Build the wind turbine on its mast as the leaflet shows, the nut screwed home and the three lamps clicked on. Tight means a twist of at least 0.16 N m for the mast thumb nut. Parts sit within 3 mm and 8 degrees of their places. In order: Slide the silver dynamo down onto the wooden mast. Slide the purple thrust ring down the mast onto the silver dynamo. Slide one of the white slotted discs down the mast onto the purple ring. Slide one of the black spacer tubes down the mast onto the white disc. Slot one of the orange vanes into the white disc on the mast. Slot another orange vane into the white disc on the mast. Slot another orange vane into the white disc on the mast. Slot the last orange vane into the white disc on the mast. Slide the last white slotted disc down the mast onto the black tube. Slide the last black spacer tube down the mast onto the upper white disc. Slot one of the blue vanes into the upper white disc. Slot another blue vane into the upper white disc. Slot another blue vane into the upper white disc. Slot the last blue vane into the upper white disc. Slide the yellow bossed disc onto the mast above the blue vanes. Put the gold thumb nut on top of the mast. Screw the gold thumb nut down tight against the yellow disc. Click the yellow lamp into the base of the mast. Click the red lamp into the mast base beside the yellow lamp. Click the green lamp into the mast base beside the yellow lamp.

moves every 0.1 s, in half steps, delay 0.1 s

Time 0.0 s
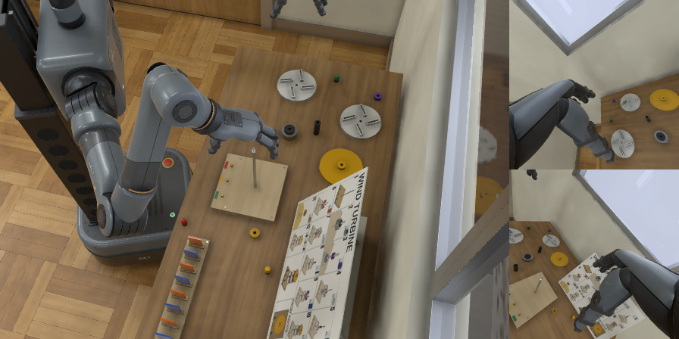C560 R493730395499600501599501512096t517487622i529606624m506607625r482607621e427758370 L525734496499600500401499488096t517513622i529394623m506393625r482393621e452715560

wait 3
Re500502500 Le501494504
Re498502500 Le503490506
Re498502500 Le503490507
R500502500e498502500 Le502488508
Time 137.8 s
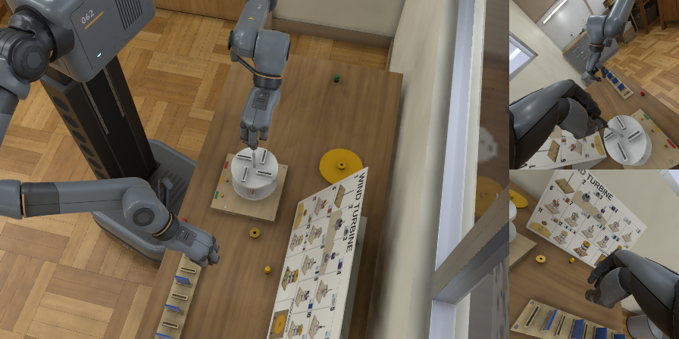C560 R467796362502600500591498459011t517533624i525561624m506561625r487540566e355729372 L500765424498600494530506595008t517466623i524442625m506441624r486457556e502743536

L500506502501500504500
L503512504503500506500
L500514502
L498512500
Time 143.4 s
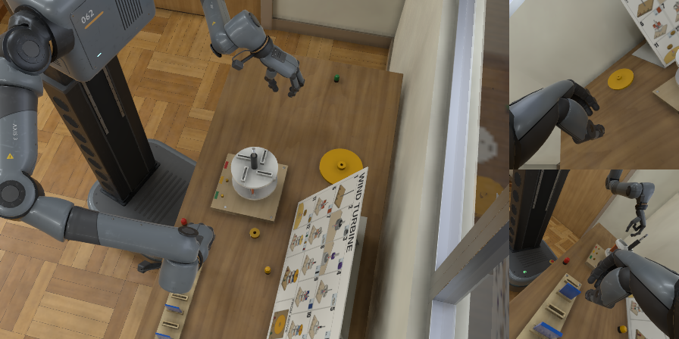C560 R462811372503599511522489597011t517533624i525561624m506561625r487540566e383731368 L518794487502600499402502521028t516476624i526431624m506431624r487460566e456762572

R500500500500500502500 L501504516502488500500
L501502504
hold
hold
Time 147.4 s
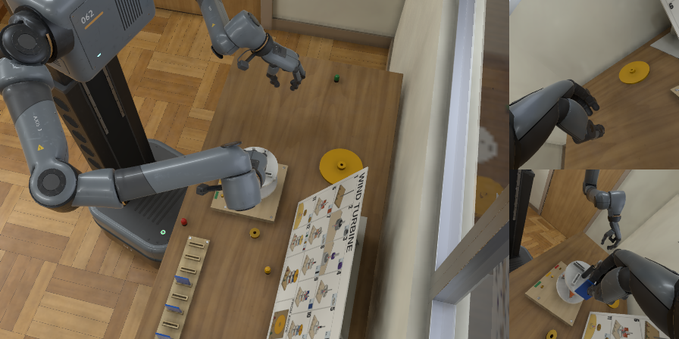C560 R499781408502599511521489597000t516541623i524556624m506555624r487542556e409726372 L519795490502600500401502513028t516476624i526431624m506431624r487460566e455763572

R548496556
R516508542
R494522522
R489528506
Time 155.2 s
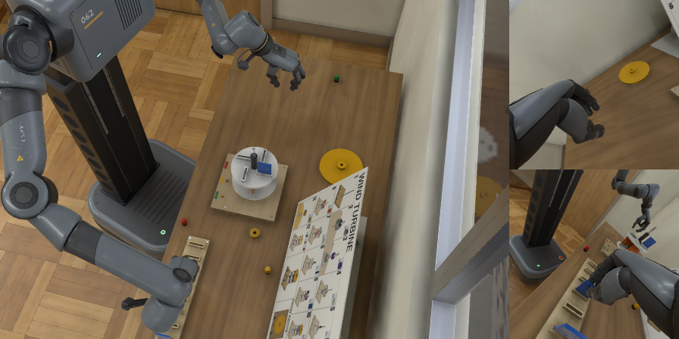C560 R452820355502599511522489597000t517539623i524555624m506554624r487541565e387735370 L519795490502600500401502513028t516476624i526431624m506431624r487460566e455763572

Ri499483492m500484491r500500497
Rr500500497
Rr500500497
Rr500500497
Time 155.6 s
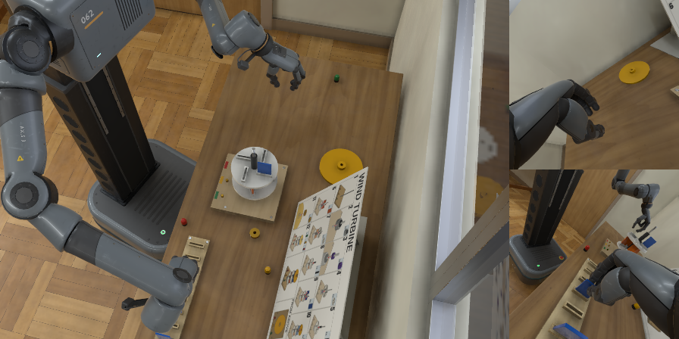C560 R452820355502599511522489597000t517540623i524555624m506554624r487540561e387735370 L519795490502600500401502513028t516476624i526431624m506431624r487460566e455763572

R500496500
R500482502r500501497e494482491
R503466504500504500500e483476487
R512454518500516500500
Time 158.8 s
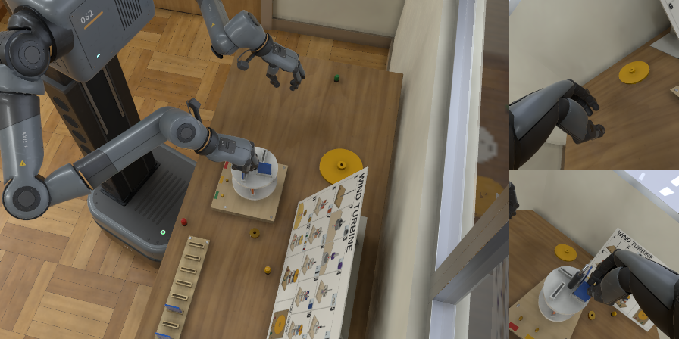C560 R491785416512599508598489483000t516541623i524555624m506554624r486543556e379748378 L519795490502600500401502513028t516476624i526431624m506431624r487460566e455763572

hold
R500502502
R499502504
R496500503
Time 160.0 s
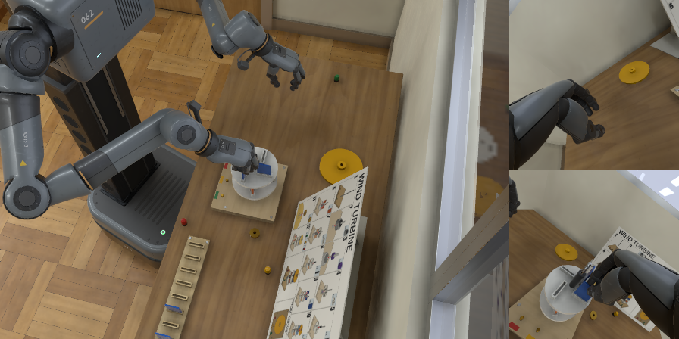C560 R491786417513599508598489483000t517540623i524555625m506554624r486543556e379749378 L519795490502600500401502513028t516476624i526431624m506431624r487460566e455763572

R500502500
R500504500500498500500
R504504497500486500500
R507502493500472500500
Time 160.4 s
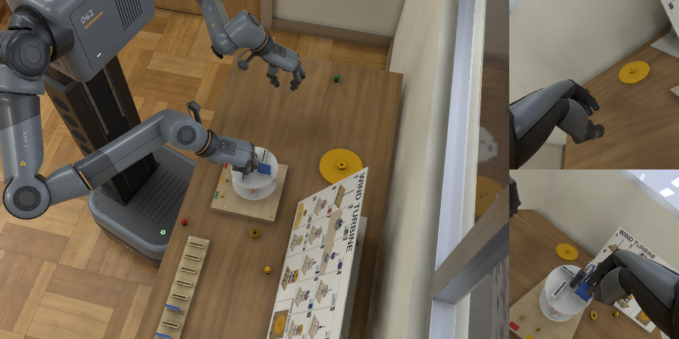C560 R491787417512599509599489487000t517540623i524555625m506554624r486543556e379748377 L519795490502600500401502513028t516476624i526431624m506431624r487460566e455763572

R513500491500460500500
R515500491500452500500
R517500493500446500500t506529485i498481491m500484490
R521500492500442502500
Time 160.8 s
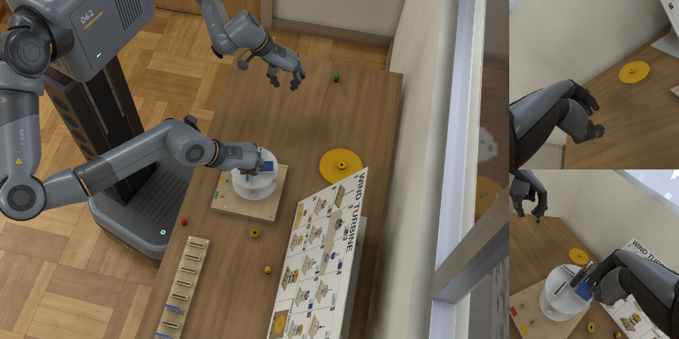C560 R494787415508599512597489521000t517540623i524555625m506554624r486543557e383737371 L519795490502600500401502513028t516476624i526431624m506431624r487460566e455763572

R523498493502438502500
R526496495502436500500
R524496499500436500500
R523498502500434500500
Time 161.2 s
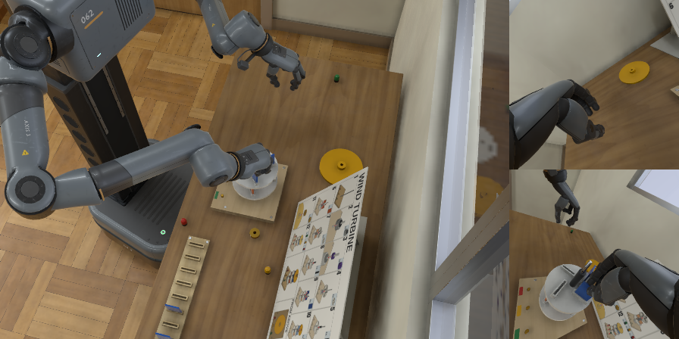C560 R499787414502599514578490562000t517540623i524555624m506553624r486543557e396727368 L519795490502600500401502513028t516476624i526431624m506431624r487460566e455763572

R522498506500434500500
R520498508502438500500
R518498511500442500500
R514498511500448500500
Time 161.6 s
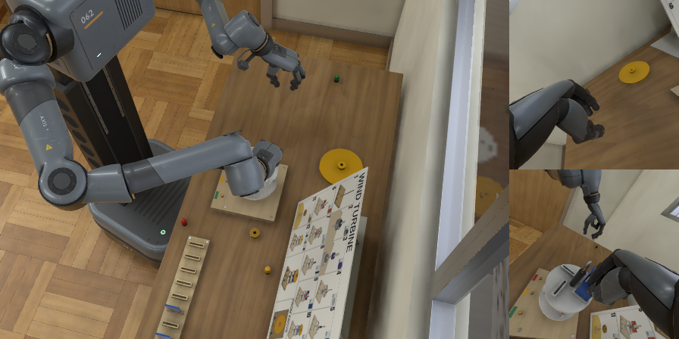C560 R503787415496599514542489590000t517540623i524555624m506553624r486543557e411728374 L519795490502600500401502513028t516476624i526431624m506431624r487460566e455763572

R512498512500456502500
R510500508500466502500t504523490i499485494m500488494
R505502505498480500500t501508497i500495498m500496498
Rt500499500i500501500m500501500
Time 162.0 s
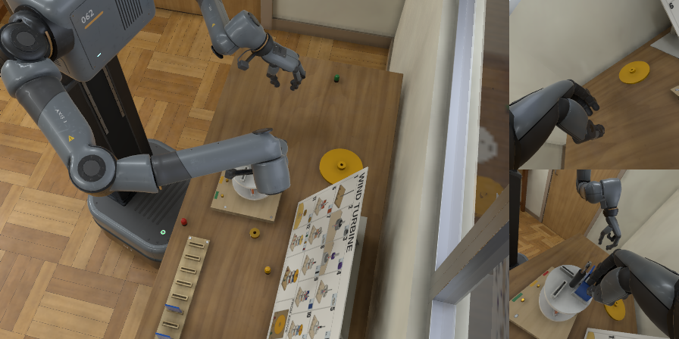C560 R505787417492599513518489598000t517540623i524555625m506554625r486543557e422728381 L519795490502600500401502513028t516476624i526431624m506431624r487460566e455763572

Rt500499500i500501500
Rt500499500i500502500m500502500
Rt500499500i500502500m500502500
Rt500496500i500504500m500505500r500499502
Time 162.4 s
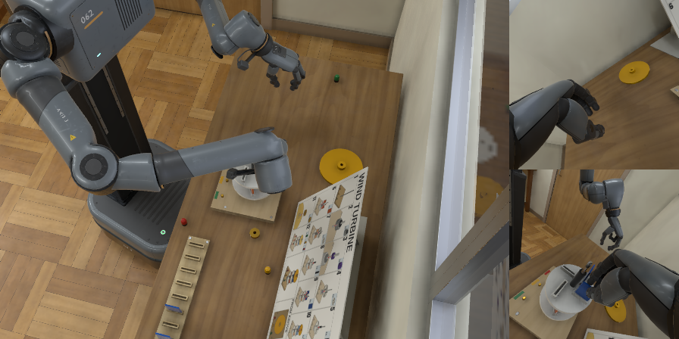C560 R505787417492599512517489598003t517537623i524558625m506556625r486543557e422728381 L519795490502600500401502513028t516476624i526431624m506431624r487460566e455763572

Rt500495500r500499505
Rr500499505
Rr500499505
R500494500r500499505
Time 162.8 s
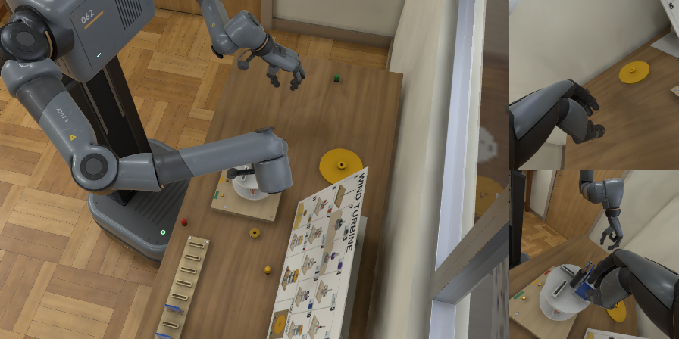C560 R505787417492599512517489598011t517533623i525561625m506560625r487542562e422728381 L519795490502600500401502513028t516476624i526431624m506431624r487460566e455763572

R502478500r500499504
R509462496500504500500
R524458485500514500500
R523470469500528500500r500500501e491482485
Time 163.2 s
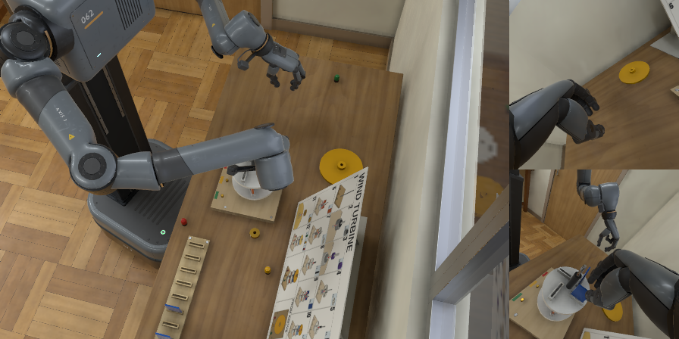C560 R507781416492599513522489597012t517533623i525561625m506561625r487541566e422726380 L519795490502600500401502513028t516476624i526431624m506431624r487460566e455763572

R490494451500548498500e436492455
R456518439500566498500e384502437
R439528437499574496500e366500441
R439528440499574496500e371490456
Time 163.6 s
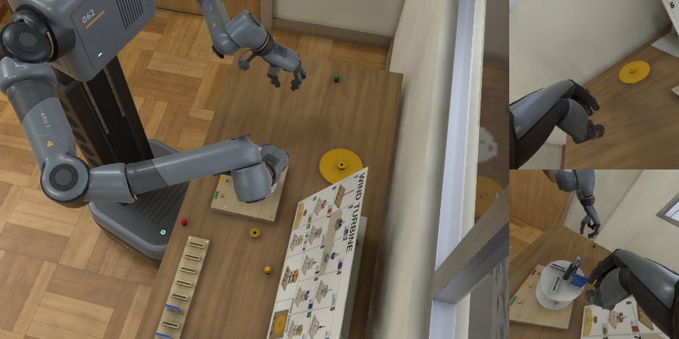C560 R502782404499599513561490578012t517533623i525561625m506561625r487541567e402724369 L519795490502600500401502513028t516476624i526431624m506431624r487460566e455763572

R442526444500572498500e384482470
R446526443500572498500
R446526441498572498500
R443526440498574498500
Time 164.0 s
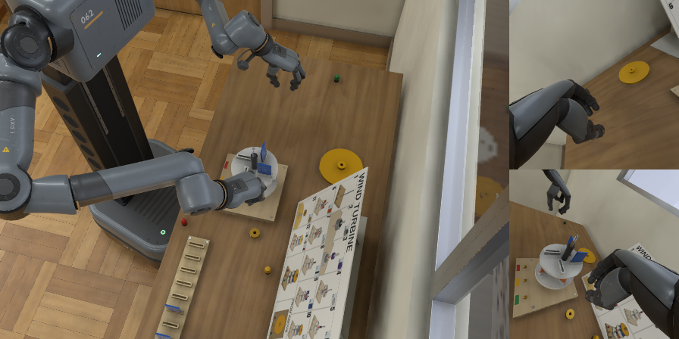C560 R490788391507599510593490536012t517533623i525561625m506561625r487541567e378720365 L519795490502600500401502513028t516476624i526431624m506431624r487460566e455763572

R442528442500574498500
R442530444500572498500
R446528441498572500500
R447528437496574501500
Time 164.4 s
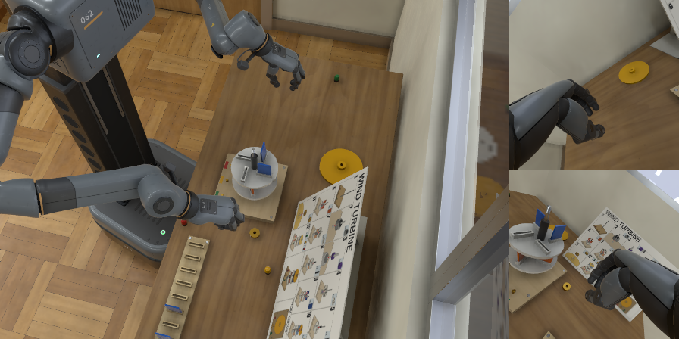C560 R477794379512599504598489484012t517533623i525561625m506561625r487541567e361727369 L519795490502600500401502513028t516476624i526431624m506431624r487460566e455763572

R447528435496576501500
R447526435496576501500
R447526435496576503500
R445526435496576503500
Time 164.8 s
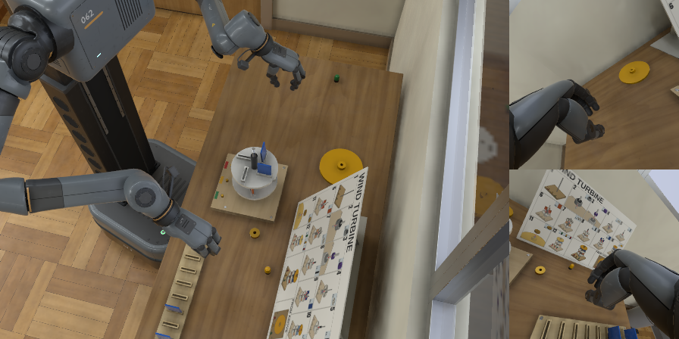C560 R466799366512599496575489435012t517533623i525561625m506561625r487541567e352738377 L519795490502600500401502513028t516476624i526431624m506431624r487460566e455763572

R445528435496576503500
R443530436499576504500e507542525
R445530437499576504500e518540521
R447528439499574504500e526540519
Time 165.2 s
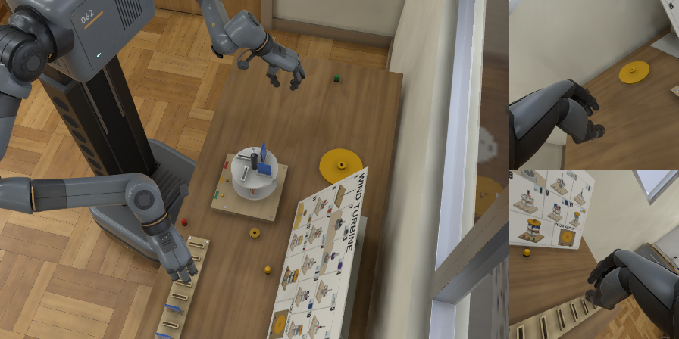C560 R454804352507599490531489406012t517533623i525561625m506561625r487541567e352747383 L519795490502600500401502513028t516476624i526431624m506431624r487460566e455763572

R448530441499572504500e530540521
R451528446499566506500e532534516
R459522457501552506500
R472516471501536504500
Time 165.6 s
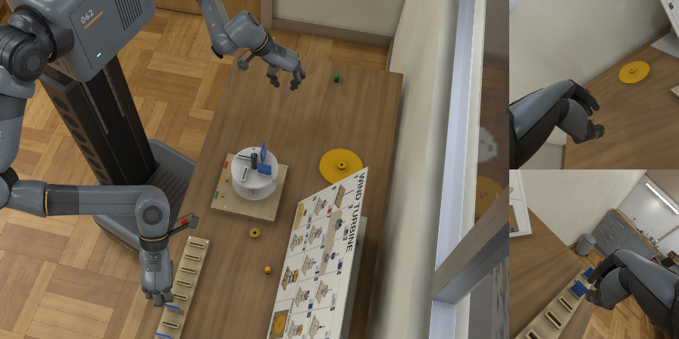C560 R444809341500599489486489402012t517533623i525561625m506561625r487541567e358753386 L519795490502600500401502513028t516476624i526431624m506431624r487460566e455763572

R485510487500520502500
hold
hold
R504514497
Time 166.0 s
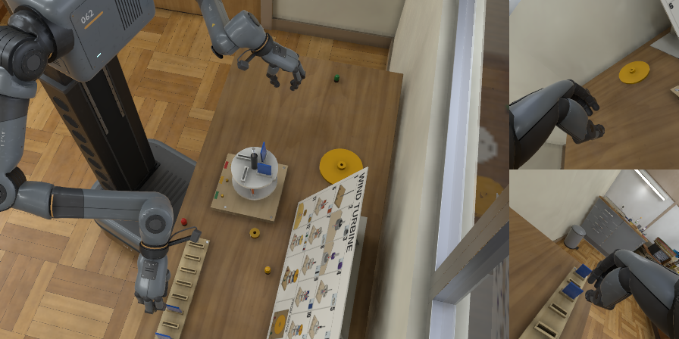C560 R442810339498599489477489403012t517533623i525561625m506561625r487541567e359755387 L519795490502600500401502513028t516476624i526431624m506431624r487460566e455763572

R511528494
R519536494
R522536498
R514530499
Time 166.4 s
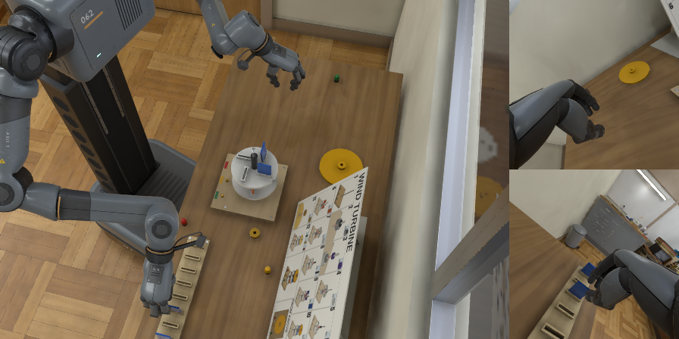C560 R445817338498599489477489403012t517533623i525561625m506561625r487541567e364757387 L519795490502600500401502513028t516476624i526431624m506431624r487460566e455763572

R506524501
hold
R500504500500500500500
hold
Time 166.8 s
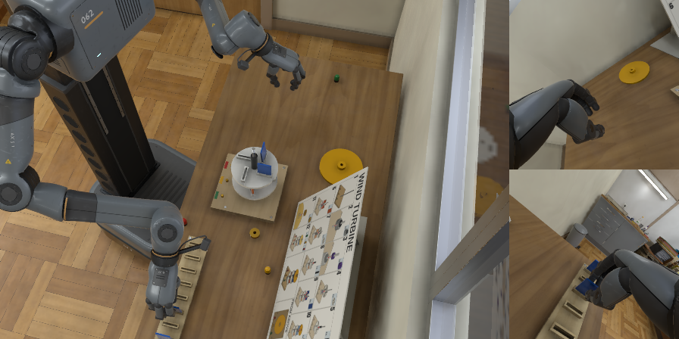C560 R446821338498599489477489403012t517533623i525561625m506561625r487541567e366758388 L519795490502600500401502513028t516476624i526431624m506431624r487460566e455763572

Rt500504501i499494500m500495500
hold
Rt500505500i499494500m500494500
Rt500506500i499494500m500494500
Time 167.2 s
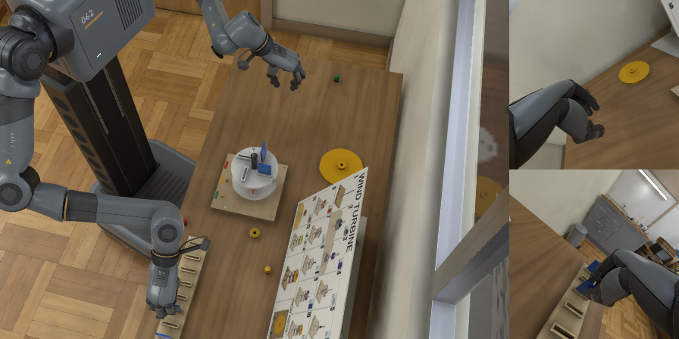C560 R446821338498599489477489403003t517536624i524556625m506556625r487541567e366758388 L519795490502600500401502513028t516476624i526431624m506431624r487460566e455763572

Rt500504500
Rt501513495i499493496m500495496r500500499
Rt503526488i499487493m500490493r500500497
Rt505535481i499483490m500486490
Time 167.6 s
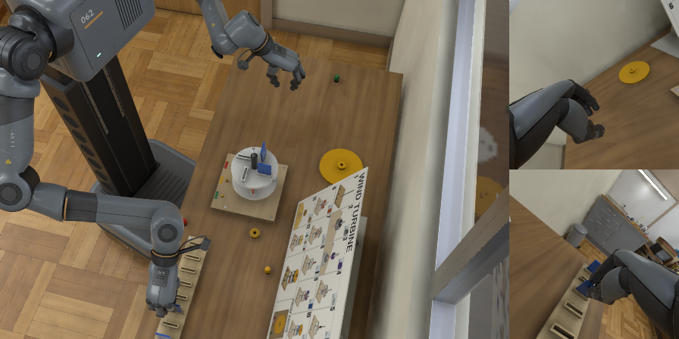C560 R446821338498599489477489403000t516539623i524554625m506553624r487541566e366758388 L519795490502600500401502513028t516476624i526431624m506431624r487460566e455763572

Rt505532483r500500497
R500490500i498481492m500484492r500500497
R502476500t505531484m500484491r500500497
R506464509500494500500i498481491r500500497e494488489
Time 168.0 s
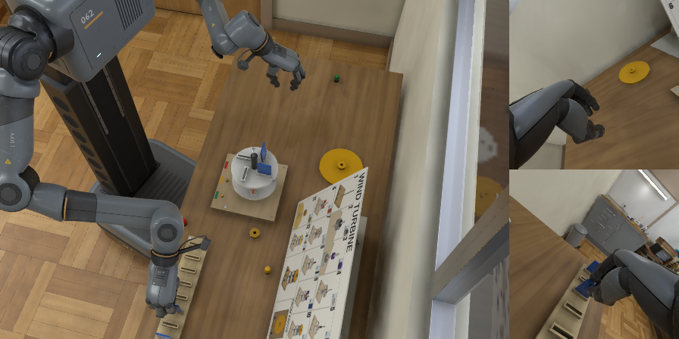C560 R446818338498599489477489403000t516540623i524554625m506554624r487541562e365758388 L519795490502600500401502513028t516476624i526431624m506431624r487460566e455763572

R512460522500486500500e488486488
R525458542500472500500r500501497e486486491
R539456564500460500500e484486491
R546456579500452500500e486484491
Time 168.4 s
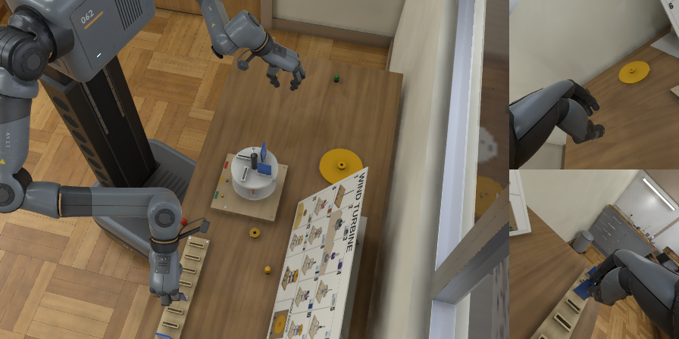C560 R452809347500599488497488401000t516540623i524554625m506553624r487542558e362754386 L519795490502600500401502513028t516476624i526431624m506431624r487460566e455763572

R547456587500446500500r500501498e490486490
R550456590500446500500e494486489
R553456592500446500500e504486487
R553454592500444500500e509486486
